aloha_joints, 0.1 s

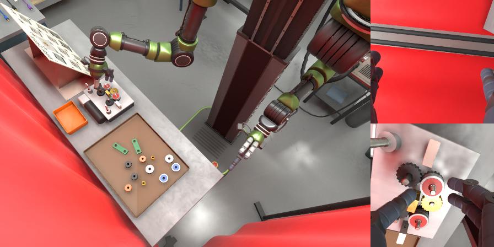R joints 42 4 109 34 -93 125, 430 -461 939, -3 0 -100, -93 -35 2, 40, tips 0 -30 146, 12 28 147, -12 28 146. L joints -7 -55 140 -10 -31 13, 359 215 1071, 100 0 7, 7 0 -100, 126, tips 0 75 145, 12 -74 147, -12 -74 147. Torso joints 696. Base. Camera 694 193 1857, -36 -24 -90, -67 74 7
[-0.114, -0.963, 2.446, -0.179, -0.549, 0.222, 1.00, 0.000, 0.075, 0.145, 0.012, -0.074, 0.147, -0.012, -0.074, 0.147, 0.741, 0.065, 1.907, 0.595, -1.623, 2.181, 0.32, 0.000, -0.030, 0.146, 0.012, 0.028, 0.147, -0.012, 0.028, 0.146, 0.696, 0.000, 0.000, 0.000]

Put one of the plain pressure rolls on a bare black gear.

[-0.111, -0.963, 2.447, -0.175, -0.548, 0.217, 1.00, 0.000, 0.075, 0.145, 0.012, -0.074, 0.147, -0.012, -0.074, 0.147, 0.673, 0.056, 2.002, 0.624, -1.728, 2.183, 0.33, 0.000, -0.030, 0.146, 0.012, 0.029, 0.147, -0.012, 0.028, 0.146, 0.696, 0.000, 0.000, 0.000]
